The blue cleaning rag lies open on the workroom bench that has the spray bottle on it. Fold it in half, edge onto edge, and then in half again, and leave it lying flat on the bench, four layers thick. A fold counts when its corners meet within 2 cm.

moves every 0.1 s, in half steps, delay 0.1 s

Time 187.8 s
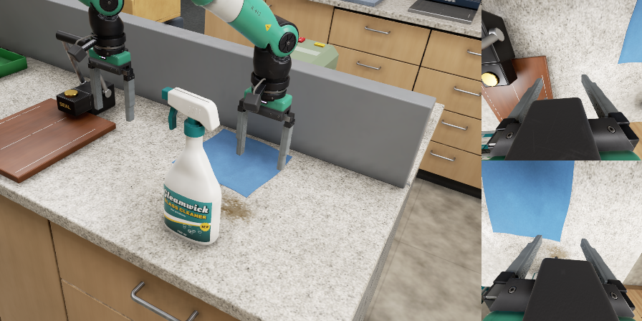C533 R520626445500600500588500452080e483522421 L439626481500600500588500452080e400522463

hold
R500494500e500494500 L500494500e500494500
R500480500e500480500 L500480500e500480500
R500462500e503458503 L500462500e504458501
R500448500e513430510 L500448500e516430507
R499442499e519420512 L499442499e519420509
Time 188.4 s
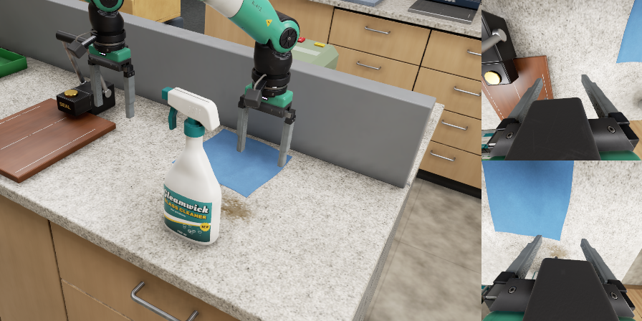C533 R520623445500600500588500452080e484519421 L439624481500600500588500452080e400519463

R500448500e500446500 L500448500e500446500
R500464500e484480491 L499464499e483482492
Re483502489 Le481502491
R499496499 L499496499
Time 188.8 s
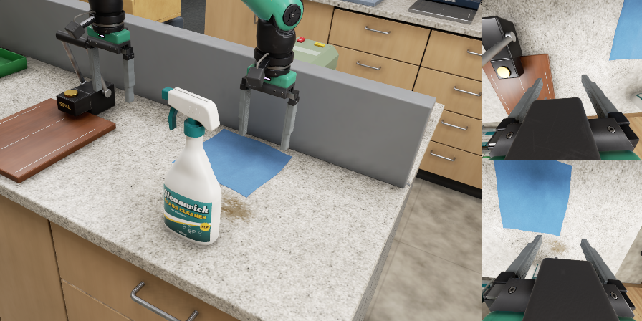C533 R520614445500600500588500452080e484509422 L439614481500600500588500452080e401509463

hold
hold
hold
R520516514509500484496e463550476 L520518511508500483496e460550481
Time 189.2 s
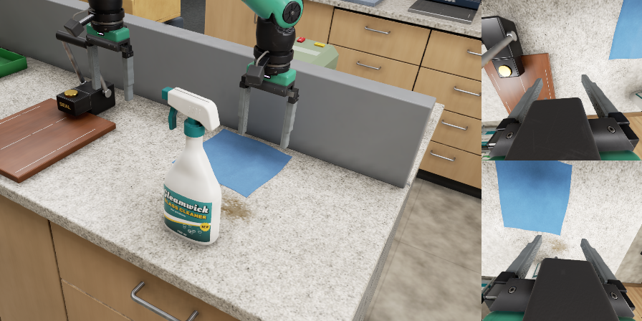C533 R520614444500600500588500452080e484509421 L439614481500600500588500452080e400510463

R530530526520498470493 L534530516516502468492
R504536537519488471500 L524534512516516471500
R467532546512476481491 L504522504512532484494
R432528557505464491500 L490516499508548500500
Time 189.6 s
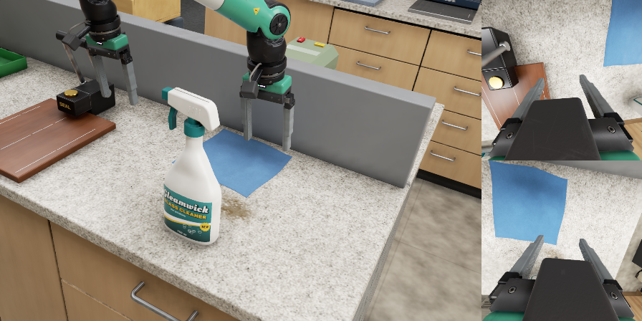C533 R522618448513599509589492454069e476519417 L443618483513599507585492447066e392519459

R408532559501456496495 L476518494509558505494
R391532557500452497500 L473520491509566508500
R387530553500450497495 L470520491509570508494
R378530544501448499500 L467522491509570508500
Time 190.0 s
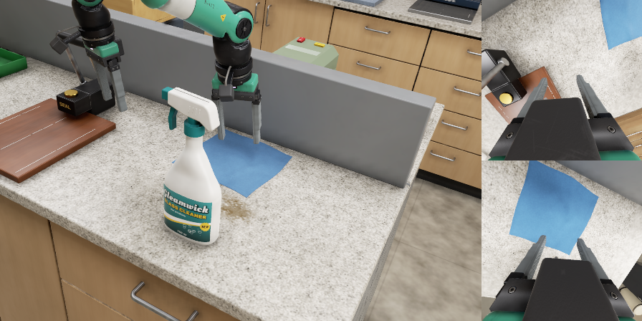C533 R504624460513598513598489482059e462527418 L438622482513599507557498418054e388522457

R379528537501446499495 L466522490509570508493
R376526529503444497500 L461526488507568507500
R373524520501444496495 L457528487507568507495
R370522509503444497500 L450530486507564504500
